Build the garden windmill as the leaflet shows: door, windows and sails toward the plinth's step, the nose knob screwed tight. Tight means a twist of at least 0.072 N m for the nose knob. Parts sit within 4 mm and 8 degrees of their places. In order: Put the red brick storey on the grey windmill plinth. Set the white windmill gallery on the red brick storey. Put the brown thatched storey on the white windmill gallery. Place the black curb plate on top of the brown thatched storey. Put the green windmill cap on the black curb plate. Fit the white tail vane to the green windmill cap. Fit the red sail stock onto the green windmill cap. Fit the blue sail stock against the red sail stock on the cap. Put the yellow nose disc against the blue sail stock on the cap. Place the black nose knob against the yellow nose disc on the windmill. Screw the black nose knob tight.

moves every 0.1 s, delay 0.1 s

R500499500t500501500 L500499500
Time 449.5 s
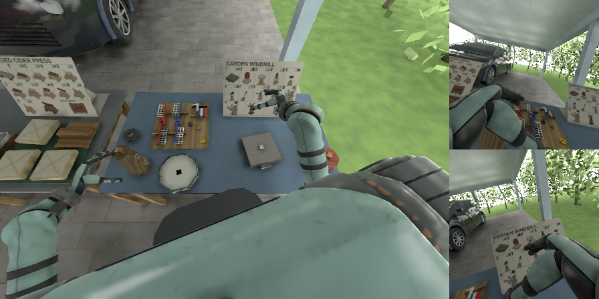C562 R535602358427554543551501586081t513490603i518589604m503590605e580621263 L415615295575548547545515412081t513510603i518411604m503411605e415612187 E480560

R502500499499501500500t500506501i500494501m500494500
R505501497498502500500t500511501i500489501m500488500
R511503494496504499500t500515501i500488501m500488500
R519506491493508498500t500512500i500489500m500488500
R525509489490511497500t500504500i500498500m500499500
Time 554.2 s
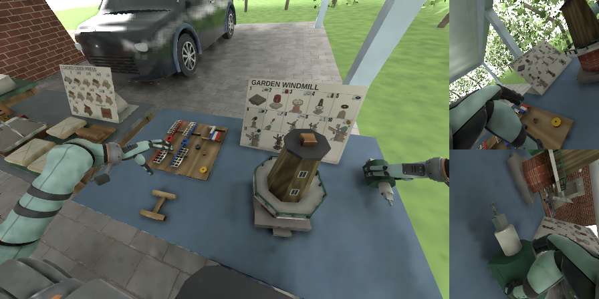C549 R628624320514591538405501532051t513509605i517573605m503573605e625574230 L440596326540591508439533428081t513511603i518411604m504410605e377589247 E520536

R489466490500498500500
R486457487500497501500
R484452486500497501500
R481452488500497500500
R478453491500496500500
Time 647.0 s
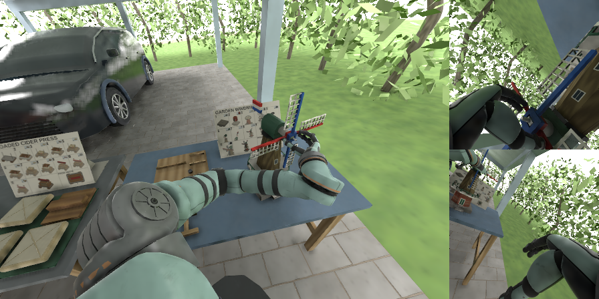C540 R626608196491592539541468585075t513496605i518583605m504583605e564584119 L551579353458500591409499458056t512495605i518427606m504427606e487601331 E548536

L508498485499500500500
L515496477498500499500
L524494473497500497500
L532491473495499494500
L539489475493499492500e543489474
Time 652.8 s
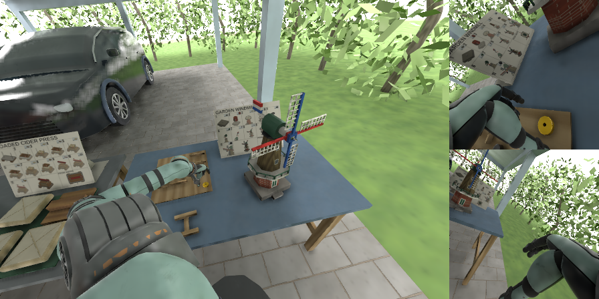C540 R626608196491592539541468585075t513496605i518583605m504583605e565584119 L461651374500600499453499412057t513507604i514414605m505461574e400592302 E548536

Lm500501495
Lt500496501i500501500
L499500499t500491500i500506502
L499502499t500487495i500511497
L500505500t500486489i500515491
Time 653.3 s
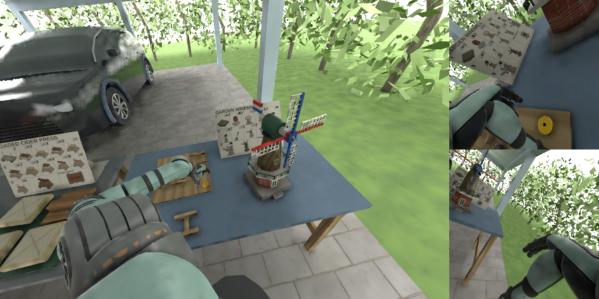C540 R626608196491592539541468585075t513496605i518583605m504583605e565584119 L461651374500600499453499412057t513507604i513413604m505463563e400592302 E548536

L501508500t500488487i500512488
L500511499500500499500t500493492i500509489
L500513499t500496495i500503494
L501515499t500498498i500501498
L501516500t500498499i500501500m500500499
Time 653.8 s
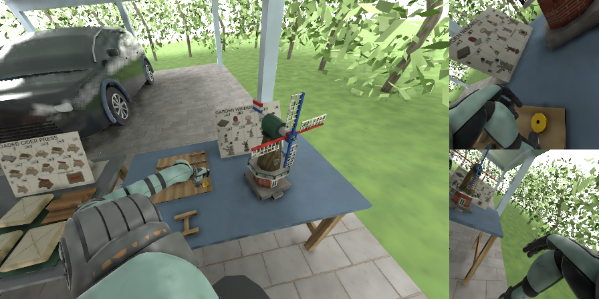C540 R626608196491592539541468585075t513496605i518583605m504583605e565584119 L461657374501600499453499412031t513490592i513431592m505463562e402596301 E548536

L500515500i500502500m500501500
L500514500t500496499
L500510500t500499500i500498499
L500505500i500500499
Lt500502500m500499500
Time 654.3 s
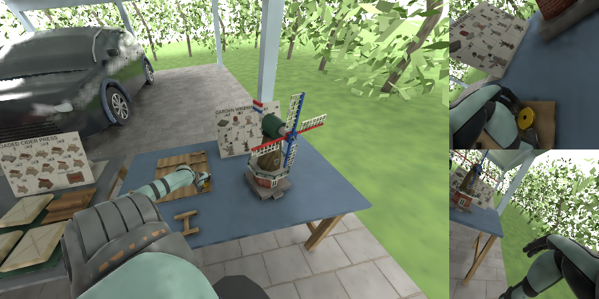C540 R626608196491592539541468585075t513496605i518583605m504583605e565584119 L461665374501600499453499412027t513487591i513433592m505464562e405600301 E548536

hold
hold
Lt501497500i501504500
Lt501496500i501505500
hold
L500500500t500497500i500505500
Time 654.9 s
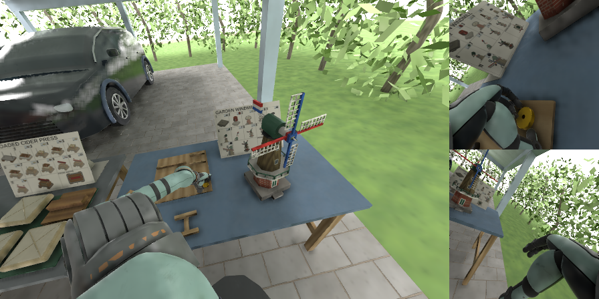C540 R626608196491592539541468585075t513496605i518583605m504583605e565584119 L461666374500600499453499412025t513486590i514435591m505463562e405600301 E548536

Lt500498500i500504500
Li500504500
Lt500498500i500504501
Lt500497500i500504501
L499500500499500500500t501500500i500500501
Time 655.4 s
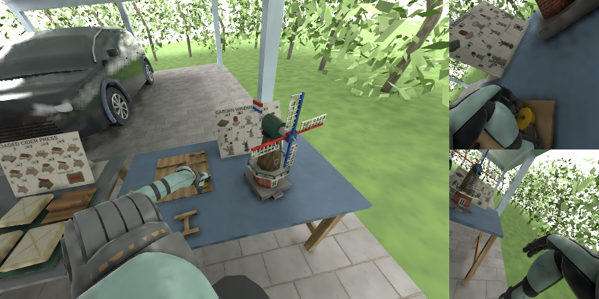C540 R626608196491592539541468585075t513496605i518583605m504583605e564584119 L461666374501600499453499412019t513483590i514441591m505463562e405600301 E548536

Lt500498499i500502499m500500498
Lt500497499i500503499m500500497
L500499500t500496499i501504499
L500497500m500500497
L500496500m500500497
